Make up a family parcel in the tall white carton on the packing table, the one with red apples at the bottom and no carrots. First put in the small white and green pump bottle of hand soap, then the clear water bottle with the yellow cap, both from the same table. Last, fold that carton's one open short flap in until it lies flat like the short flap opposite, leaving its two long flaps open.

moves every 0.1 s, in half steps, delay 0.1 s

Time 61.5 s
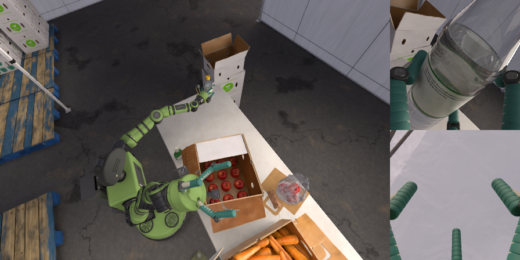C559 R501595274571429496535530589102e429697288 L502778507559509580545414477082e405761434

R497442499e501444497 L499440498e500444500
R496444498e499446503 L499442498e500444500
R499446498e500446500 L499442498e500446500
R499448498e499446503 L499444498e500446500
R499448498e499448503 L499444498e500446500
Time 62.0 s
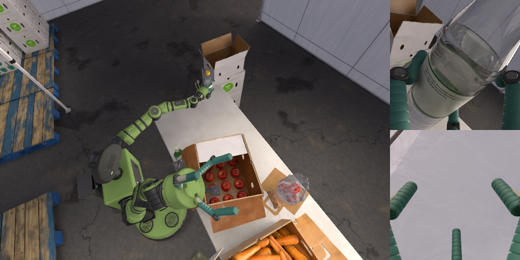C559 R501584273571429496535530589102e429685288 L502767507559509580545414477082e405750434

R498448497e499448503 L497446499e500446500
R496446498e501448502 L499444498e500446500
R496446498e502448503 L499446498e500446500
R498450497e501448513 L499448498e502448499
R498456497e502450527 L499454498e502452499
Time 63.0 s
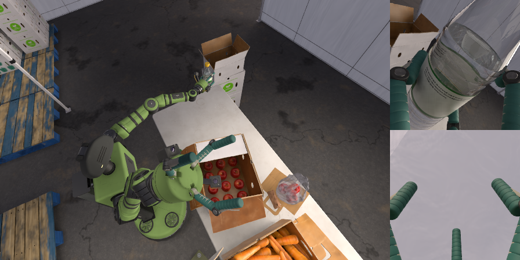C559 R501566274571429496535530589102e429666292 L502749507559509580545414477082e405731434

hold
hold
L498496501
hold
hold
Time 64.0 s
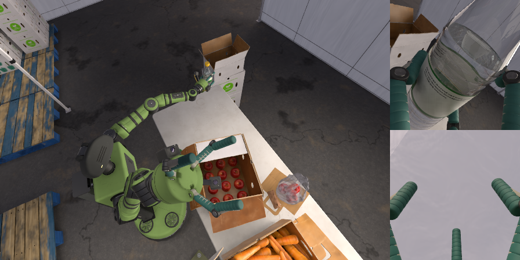C559 R501565272570429495537530588102e429666292 L502748507559509580545414477082e405731434

R489500436493532497500
R485500425492540495500e519508489
R479498415491548496500e522510487
R471498410488556496500e527514486
R459496410485562495500
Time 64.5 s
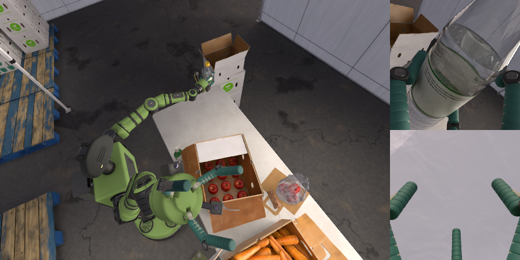C559 R499565260566427482557533575102e432667290 L502748507559509580545414477082e405731434

R449494412480568494500
R437490419477574493500
R429486429474580492500
R417482445473584493500
R409478466469588491500
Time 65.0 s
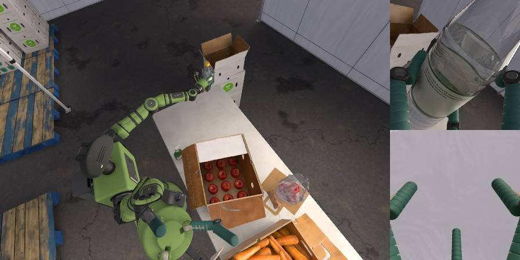C559 R489564243549420464586538533102e438671287 L502748507559509580545414477082e405730434

R405476494464592491500
R405474525461596489500
R409476558456598489500
R416478593452598487500
R429486625448598487500
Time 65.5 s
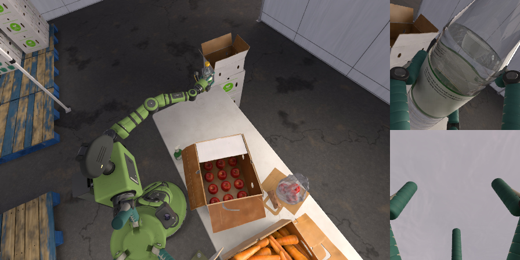C559 R470559242518408464587532463102e445676283 L502748507559509580545414477082e405730434

R447496659444596485500e537542480
R467514688440594482500e538544477
R491534713435590481500e538546477
R516558731431586479500e535548477
R541586742428582478500e534550475
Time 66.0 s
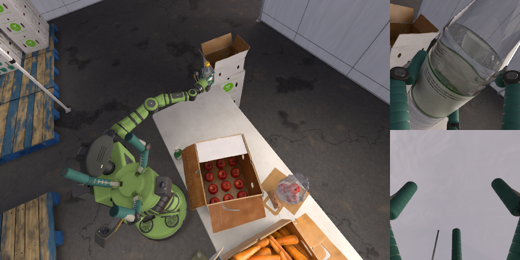C559 R459559275493400500542497409102e453685279 L502748507559509580545414477082e405731434

R562616745424574476500e531552474
R579648742422566475500e530552472
R594676733420558476500e527552474
R603704716421550478500e525552471
R607726695421542478500e521552473
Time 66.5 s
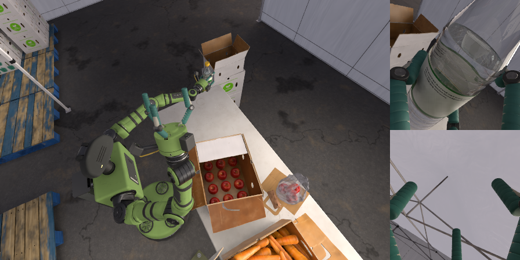C559 R471583326492417555488446417102e460696275 L502748507559509580545414477082e405730434

R605746670420534480500e517550471
R599758644421526482500e516548472
R591766616425520485500e513546471
R580766589430514489500e511544472
R567760567434508491500e508542474
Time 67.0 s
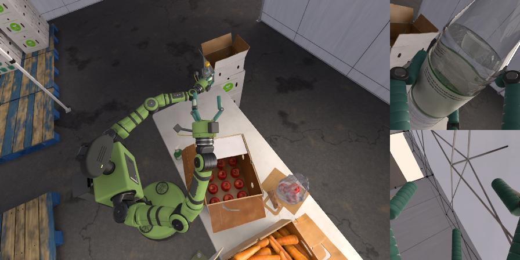C559 R493634362501459591461416463102e464707269 L502748507559509580545414477082e405730434

R553748545439502492500e505538478
R540732527446500495500e505532478
R529712513451496497500e502528480
R520688502457496498500e503528482
R510664494462494499500e500520484
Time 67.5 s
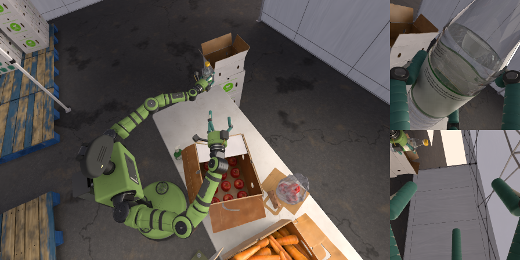C559 R504685372502500600456410501102e466716264 L502748507559509580545414477082e405730434

R505638490468496501500
R503610489476496503500
R499580491482496501500
R499552491488496500500
R499526494493498500500
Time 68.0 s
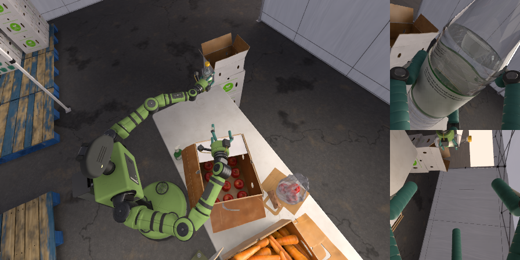C559 R506714371499521598456412519102e466720261 L502748507559509580545414477082e405731434

R498510497
hold
hold
hold
hold
